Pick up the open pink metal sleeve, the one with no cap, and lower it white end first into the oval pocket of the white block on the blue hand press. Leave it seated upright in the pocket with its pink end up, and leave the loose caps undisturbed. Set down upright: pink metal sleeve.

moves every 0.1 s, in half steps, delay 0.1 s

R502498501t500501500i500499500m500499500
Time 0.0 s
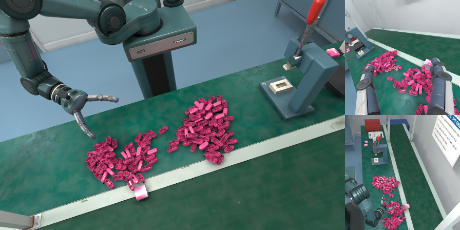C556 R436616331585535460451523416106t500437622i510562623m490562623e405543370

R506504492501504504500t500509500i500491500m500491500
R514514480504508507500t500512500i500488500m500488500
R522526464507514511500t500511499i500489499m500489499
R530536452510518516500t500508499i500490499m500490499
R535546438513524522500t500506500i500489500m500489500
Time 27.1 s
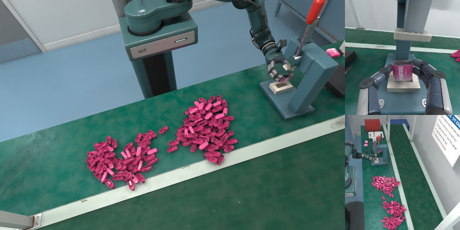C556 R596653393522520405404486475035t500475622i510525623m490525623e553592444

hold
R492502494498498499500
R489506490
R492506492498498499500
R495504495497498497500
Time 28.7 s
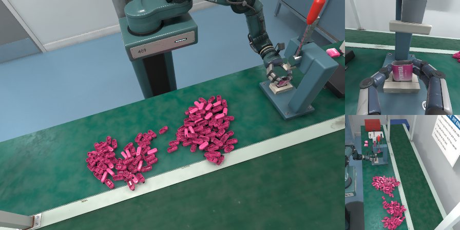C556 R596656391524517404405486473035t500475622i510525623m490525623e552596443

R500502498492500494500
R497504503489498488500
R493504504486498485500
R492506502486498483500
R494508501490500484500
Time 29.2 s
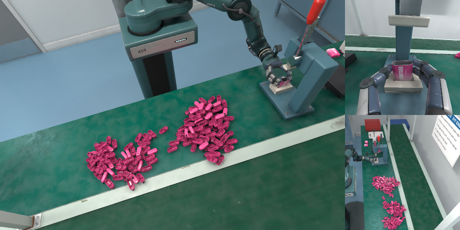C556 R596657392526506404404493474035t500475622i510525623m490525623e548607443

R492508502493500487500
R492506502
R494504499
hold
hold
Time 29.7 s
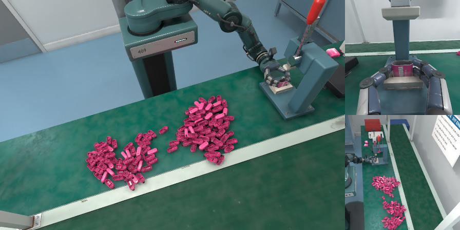C556 R595659392526500403404499474035t500475622i510525623m490525623e543615442

hold
Rt500504499i500496499m500496499
Rt500501500i500499500m500499500
R498498499t500499500i500502500m500502500
Rt500498500i500503500m500503500
Rt500496500i500504500m500504500
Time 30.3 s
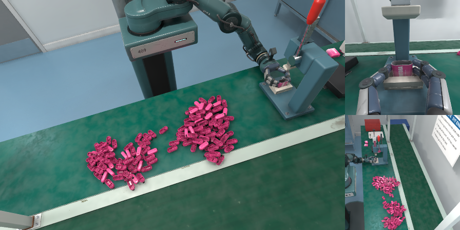C556 R595659392526500404404498474038t500473622i510526623m490526623e543615442

Rt500492500i500508500m500508500
Rm500510500
Rt500495500m500510500
Rm500508500
Rm500506500
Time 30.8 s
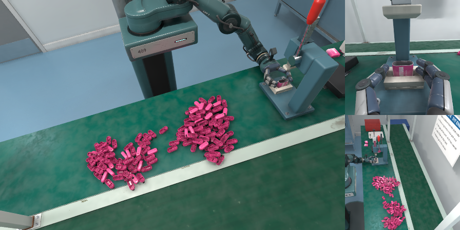C556 R595660392526500404404498474054t500465622i510534623m490535623e542616442

hold
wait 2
Rm500501500
R493494504
R489492515m500499500
R486488530
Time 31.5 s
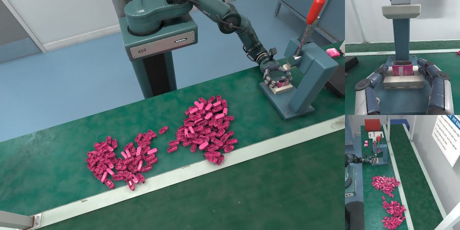C556 R595659393526500404404498474057t500465622i510534623m490538623e544613444

R483484543m500497500
R481480552504500501500m500497500
R481474558515500503500
R482470554522502505500
R484470545526502506500
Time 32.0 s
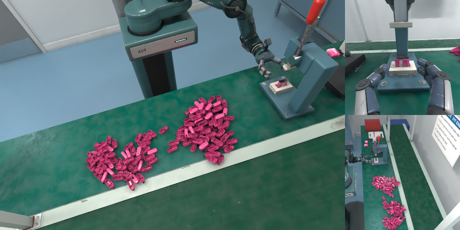C556 R591656405527505404404499473056t500465622i510534623m490536623e548602453

R485474534526502506500
R488476527524502505500
R491478525522502505500
R491478523519500504500
R490480521515500503500
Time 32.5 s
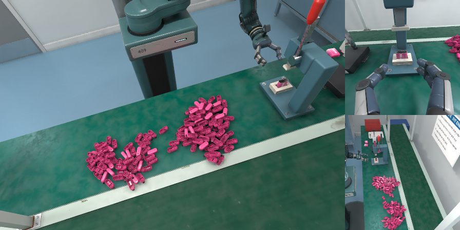C556 R588649416525529408404500473055t500465622i510534623m490535623e550577461

R492480518511502504500
R494486512509502502500
R497492503504500501500
hold
hold
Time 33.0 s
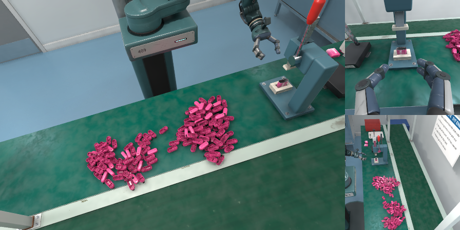C556 R586645420525537410404500473055t500465622i510534623m490535623e549571463

R498500499
hold
hold
R499500496
R501500496
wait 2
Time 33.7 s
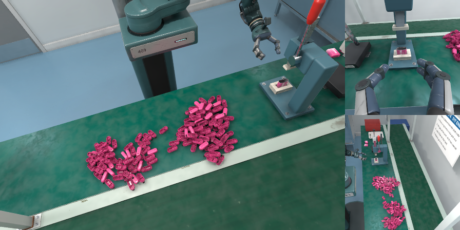C556 R587646420524537410404500474055t500465622i510534623m490535623e549572463

hold
hold
hold
hold
hold
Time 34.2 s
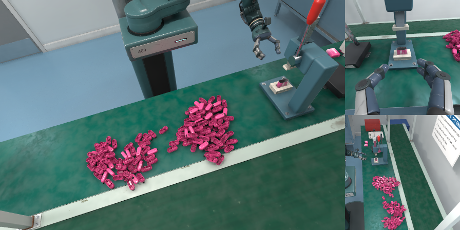C556 R587646420524537410404500474055t500465622i510534623m490535623e549572463

hold
hold
hold
hold
hold
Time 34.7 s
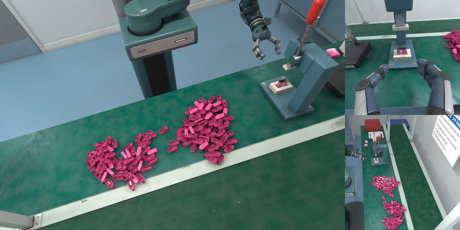C556 R587646420524537410404500474055t500465622i510534623m490535623e549572463

done
